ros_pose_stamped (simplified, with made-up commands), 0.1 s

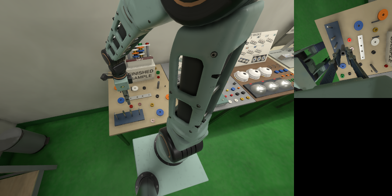R 348 161 205, 0 -1 -100, 100 1 0, 19. Base. Camera -11 119 704, 54 -13 -83, -23 -97 0
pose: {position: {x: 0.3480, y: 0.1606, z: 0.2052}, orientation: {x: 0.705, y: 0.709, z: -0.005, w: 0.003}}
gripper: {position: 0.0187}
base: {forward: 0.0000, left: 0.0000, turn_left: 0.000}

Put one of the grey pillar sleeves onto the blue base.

pose: {position: {x: 0.3256, y: 0.2019, z: 0.2135}, orientation: {x: 0.705, y: 0.709, z: -0.004, w: -0.001}}
gripper: {position: 0.0091}
base: {forward: -0.0001, left: 0.0003, turn_left: 0.000}
